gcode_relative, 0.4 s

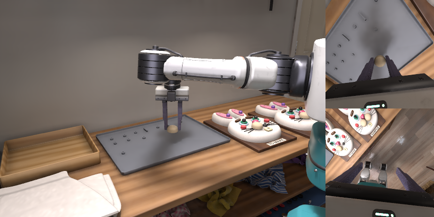R 371 -32 1092, 0 0 -100, 0 -100 0, 128. L 217 609 834, 0 1 -100, 32 -95 -1, 44. Base. Camera -638 216 1238, 84 43 -33, 45 -89 -3

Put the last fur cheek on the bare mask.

T2 G91 G1 X51.9 Y-81.9 Z14.4 A-0.2 B0.3 C-13.3 S34.5
